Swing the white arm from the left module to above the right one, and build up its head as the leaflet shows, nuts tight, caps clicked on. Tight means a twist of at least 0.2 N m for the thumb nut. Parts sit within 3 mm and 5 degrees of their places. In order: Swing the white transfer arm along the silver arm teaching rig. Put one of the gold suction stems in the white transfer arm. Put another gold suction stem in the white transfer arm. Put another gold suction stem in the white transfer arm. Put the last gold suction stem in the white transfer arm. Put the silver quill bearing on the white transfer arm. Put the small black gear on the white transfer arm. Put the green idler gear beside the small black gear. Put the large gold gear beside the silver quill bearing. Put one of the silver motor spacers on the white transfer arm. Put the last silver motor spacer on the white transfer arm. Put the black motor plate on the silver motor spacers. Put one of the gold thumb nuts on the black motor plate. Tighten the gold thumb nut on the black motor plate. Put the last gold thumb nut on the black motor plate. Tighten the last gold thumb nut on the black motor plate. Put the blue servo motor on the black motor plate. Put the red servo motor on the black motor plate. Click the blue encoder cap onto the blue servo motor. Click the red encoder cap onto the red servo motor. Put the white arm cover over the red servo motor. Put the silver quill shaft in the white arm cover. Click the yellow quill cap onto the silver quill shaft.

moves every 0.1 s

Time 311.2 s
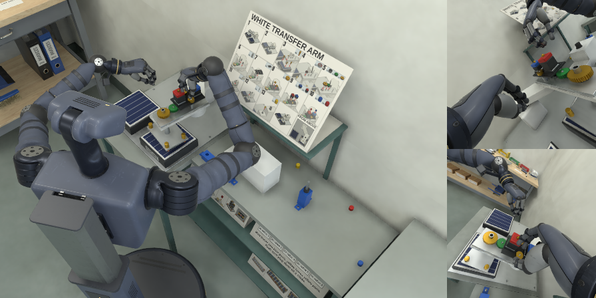C551 R464763525483599499445491583023t515528624i524567625m506566624r490540565l478540559e518772457 L423779561551585508416552487000t511460624i523452625m506449625r490459561l478460555e324765500

R536516461501503496500t501511497i499495499m500495498r500500498l501500499
R534519461501504496500t499494502i500502501m500503502r500500501l500500501
R533522461501504496500m500503501l500500501
R533524462501503496500
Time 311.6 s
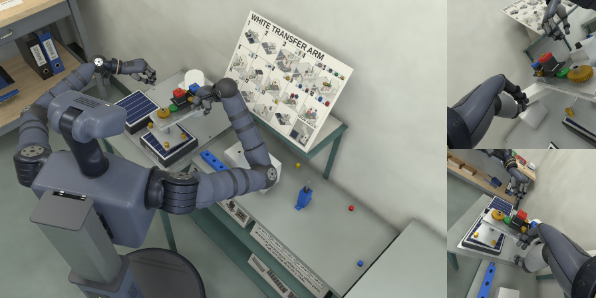C551 R479771508489599502450493586021t515529624i523566625m506566625r490540565l479540559e530777437 L423779561551585508416552487000t511460624i523452625m506449625r490459561l478460555e324765500

R533525463500503496500
R534526464500504497500
R535525466500504497500
R536523467500505497500e511492436
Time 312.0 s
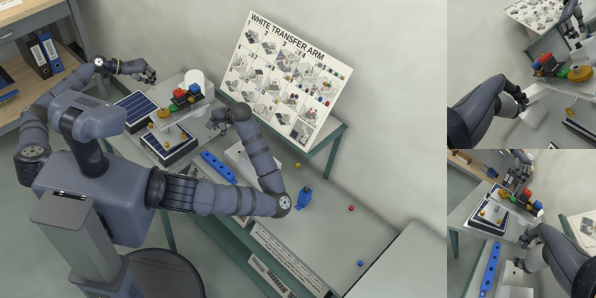C551 R494782493494600504455494589025t515527624i523567625m506567625r490541566l479539559e539777410 L423779561551585508416552487000t511460624i523452625m506449625r490459561l478460555e324765500

R537520469501505497500e498506446
R539520470501506497500e488519452
R541520470500507498500e482524457
R542518469499508498500
